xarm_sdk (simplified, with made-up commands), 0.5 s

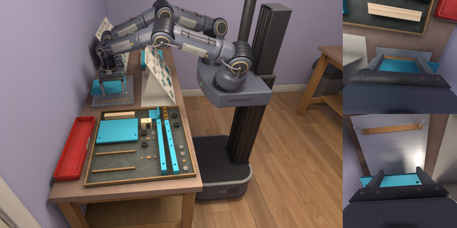R 657 -103 94, 0 -3 -100, -100 -7 0, 90. L 646 64 93, -1 4 -100, 100 7 -1, 90. Base. Camera 439 1060 713, -8 -78 -62, -100 10 0
right.set_servo_cartesian([656.9, -102.8, 93.8, 179.9, -1.8, -86.1])
right.set_gripper_position(699)
left.set_servo_cartesian([645.9, 64.1, 93.5, -179.7, -2.4, 93.9])
left.set_gripper_position(695)
base.move(0.0, 0.0, 0.0)

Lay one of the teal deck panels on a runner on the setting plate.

right.set_servo_cartesian([656.4, -98.0, 95.0, 180.0, -0.9, -86.2])
left.set_servo_cartesian([645.4, 56.8, 95.2, -179.8, -1.4, 93.8])
base.move(-0.5, -111.3, -0.1)
